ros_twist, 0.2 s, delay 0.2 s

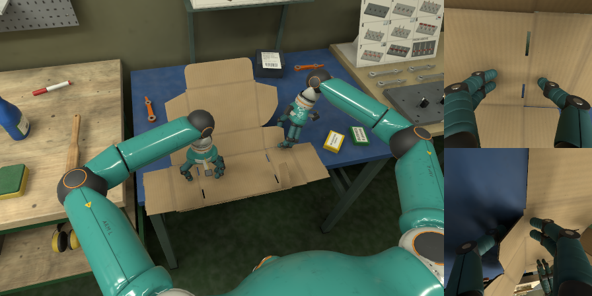R 589 -183 875, -11 37 -92, -99 1 13, 39, tips 0 -29 146, 12 27 147, -12 28 147. L 504 108 868, 1 -1 -100, -1 100 -1, 69, tips 0 42 145, 12 -42 146, -12 -46 146. Base. Camera 24 181 1608, 60 -17 -78, -23 -97 3

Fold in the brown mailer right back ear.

right_twist: {linear: {x: -0.102, y: 0.017, z: 0.037}, angular: {x: -0.09, y: 0.21, z: -0.56}}
right_gripper: {position: 0.039}
right_thumb: {thumb_x: 0.000, thumb_y: 0.000, thumb_z: 0.000}
right_index: {index_x: 0.000, index_y: 0.000, index_z: 0.000}
right_middle: {middle_x: 0.000, middle_y: 0.000, middle_z: 0.000}
left_twist: {linear: {x: 0.000, y: 0.000, z: 0.000}, angular: {x: 0.00, y: 0.00, z: 0.00}}
left_gripper: {position: 0.071}
left_thumb: {thumb_x: 0.000, thumb_y: 0.000, thumb_z: 0.000}
left_index: {index_x: 0.000, index_y: 0.000, index_z: 0.000}
left_middle: {middle_x: 0.000, middle_y: 0.000, middle_z: 0.000}
cmd_vel: {linear: {x: 0.000, y: 0.000}, angular: {z: 0.00}}
